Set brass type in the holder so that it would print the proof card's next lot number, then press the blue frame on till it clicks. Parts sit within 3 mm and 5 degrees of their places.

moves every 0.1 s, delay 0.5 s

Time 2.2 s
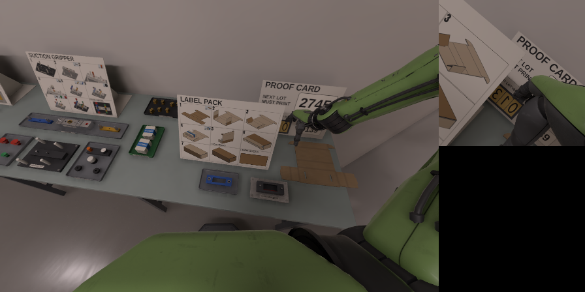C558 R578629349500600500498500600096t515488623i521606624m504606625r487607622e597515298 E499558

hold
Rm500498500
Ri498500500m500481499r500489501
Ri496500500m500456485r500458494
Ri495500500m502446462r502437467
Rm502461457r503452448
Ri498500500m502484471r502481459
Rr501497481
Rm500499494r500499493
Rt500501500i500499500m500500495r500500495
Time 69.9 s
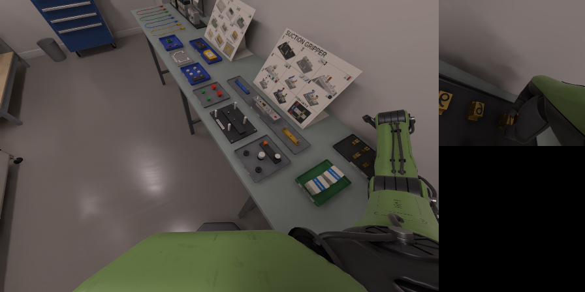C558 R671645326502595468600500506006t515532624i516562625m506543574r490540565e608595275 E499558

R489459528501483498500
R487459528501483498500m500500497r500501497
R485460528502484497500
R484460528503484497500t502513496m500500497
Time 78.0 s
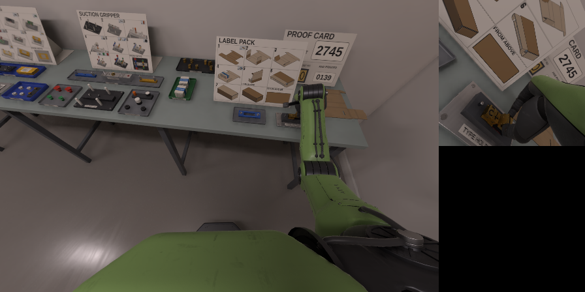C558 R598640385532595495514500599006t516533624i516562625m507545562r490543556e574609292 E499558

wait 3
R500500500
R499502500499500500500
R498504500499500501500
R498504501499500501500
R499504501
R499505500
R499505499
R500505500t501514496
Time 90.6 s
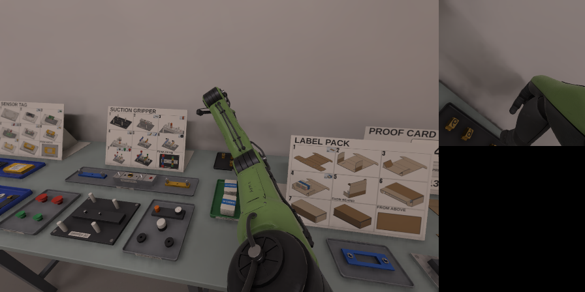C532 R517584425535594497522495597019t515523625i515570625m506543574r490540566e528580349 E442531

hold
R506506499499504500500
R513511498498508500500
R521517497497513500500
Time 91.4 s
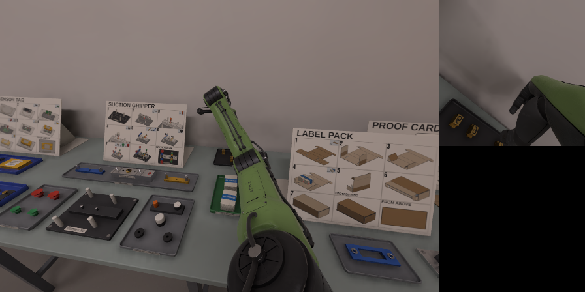C532 R519585424534594495526496597019t515523625i515570625m506543574r490540566e528578349 E442531

R530522492497518498500
R530520491498518498500
R528518491499517497500
R522513493499513498500
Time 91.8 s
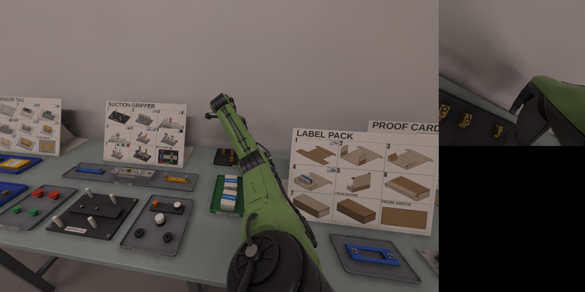C532 R530594422532593483548499588019t515523625i515570625m506543574r490540566e532579348 E442531

R515509494499509498500
R507504497
R502501499
hold
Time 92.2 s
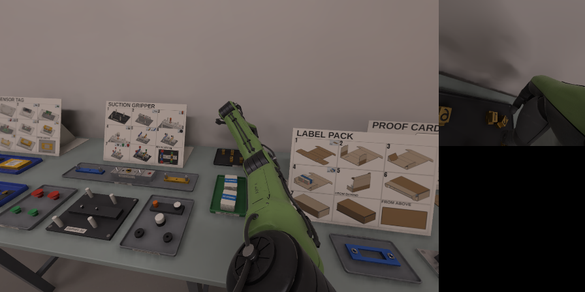C532 R543603419528592472569501572019t515523625i515570625m506543574r490540566e536579348 E442531

hold
R504506503
R509512506
R508516505
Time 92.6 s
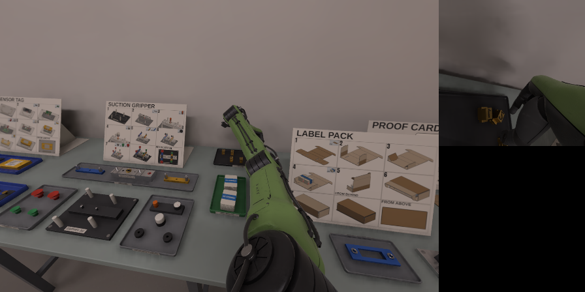C532 R548606417527591468577500564019t515523625i515570625m506543574r490540566e538579347 E442531

R504514503
R500509501500500499500
hold
hold
hold
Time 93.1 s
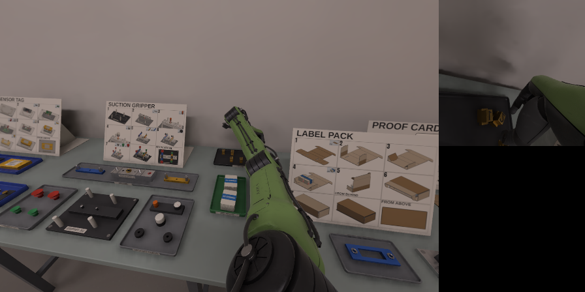C532 R550608418527591468577500564019t515523625i515570625m506543574r490540566e538579347 E442531

R500500501t500506500i500496500
R500501501
R500501501500500500500t500506500i500496500
Rt500505500i500496500
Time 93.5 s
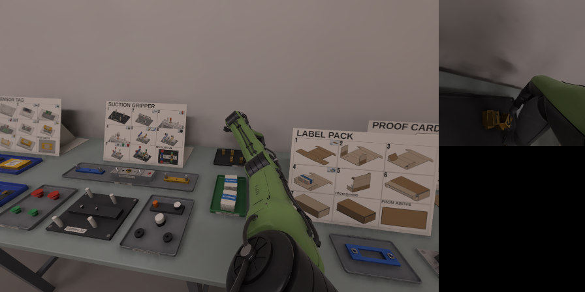C532 R551613419527591468577500564019t515523625i515570625m506543574r490540566e537580347 E442531

R500500500t500505500i500496500
Rt500505500i500495500
Rt500501500i500495500
R500498500500500500500t500504499i500496499
R500489500501500501500t501510497i502492497m500500498r500501498
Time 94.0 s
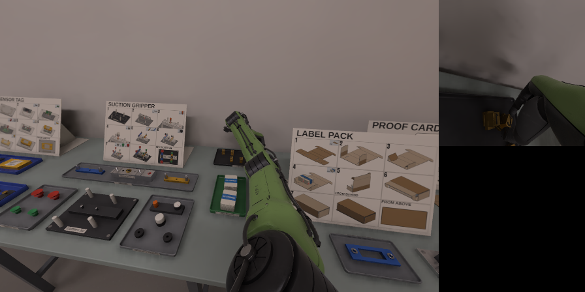C532 R551613419527591468576500565011t515529625i515567625m506543574r490540566e537580347 E442531

R499479501502499501500t501516494i502487495m500500497r500500497
R492469506505495502500t501515495m500500497r500500497
R485465512508491503500t501515495i502486495m500500497r500500497
R479465517511489504500i502486496m500500497r500500497
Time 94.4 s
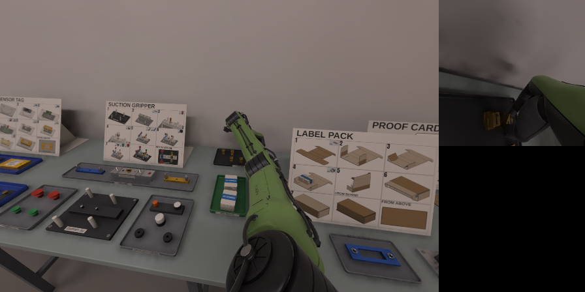C532 R551613419527591468576500565007t515532625i515563626m506543574r490540566e537580347 E442531

R476467519512487504500m500500497r500500497
R474467517512486503500
R473466516513487503500m500500497r500501497
R472464514513487503500
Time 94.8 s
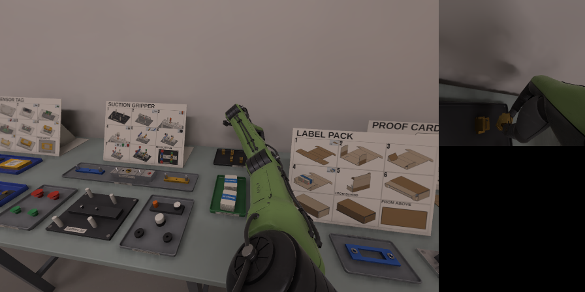C532 R548601422526594476572497570004t515534624i515562625m507543571r490540563e538577348 E442531

R472463512513487502500m500500497r500501498
R471462510513487502500
R471462508513487502500m500501498r500501498
R470461506513487502500
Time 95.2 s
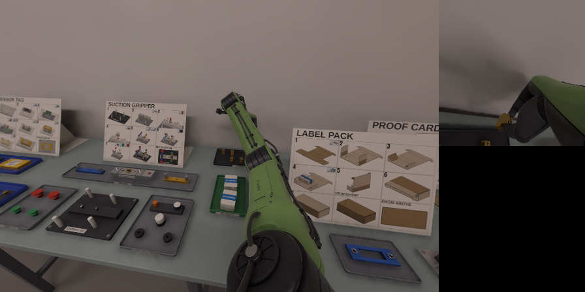C532 R539589429525597495559489580005t515534624i515562625m507544568r490540560e537575348 E442531

R469460504514487502500
R469460501514488501500
R468460498514488501500
R467460496514488502500
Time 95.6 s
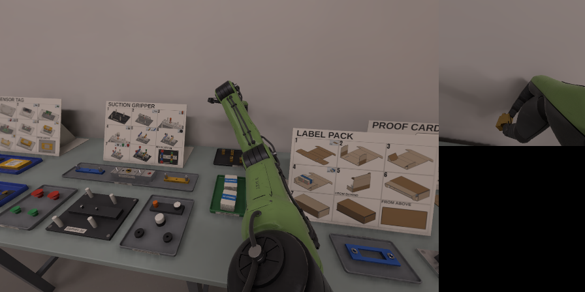C532 R527573435520596519544474586005t515534624i515562625m507544565r490542557e534574349 E442531

R465460494514488502500
R465463491513488502500
R467467490512489502500
R473474491509491502500
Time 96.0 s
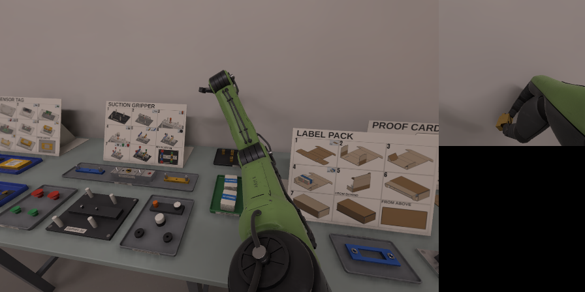C532 R514556437512591540528458586005t515534624i515562625m507545564r490542556e531573350 E442531

R481482494506494501500
R490491497503497501500
hold
hold
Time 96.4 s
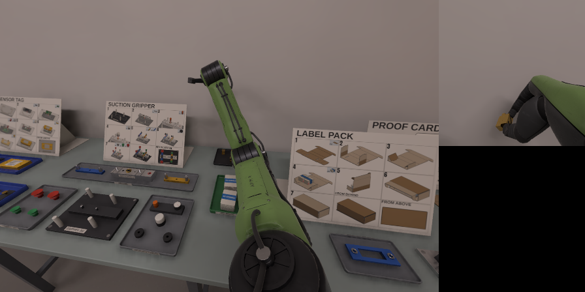C532 R499540435501581558515442580005t515534624i515562625m507545564r490542556e526572350 E442531

hold
hold
hold
R500500499
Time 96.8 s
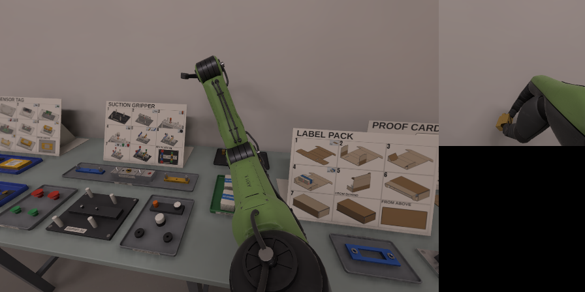C532 R492533433495576564510436576005t515534624i515562625m507545564r490542556e521572350 E442531

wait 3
B498500499
B492500498
B484500497
R503498498501500500500 B475500496
B467500494
B459500493
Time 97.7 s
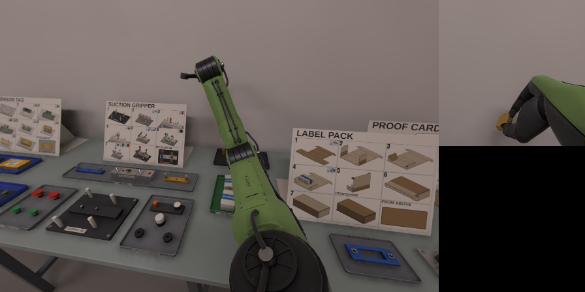C532 R492534433495576564510436576005t515534624i515562625m507545564r490542556e521572350 E442531

B452500491
Rt502514496m500500499r500501500 B446500490
B440501488
B435501487
